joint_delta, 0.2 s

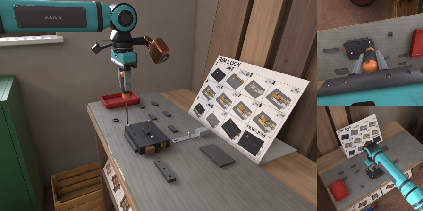R joints -3 0 92 0 88 -3, 661 35 215, 0 1 -100, -12 99 1, 33. Camera 464 -708 478, 37 84 -41, 92 -40 0

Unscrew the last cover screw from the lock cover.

R498501498497501817491
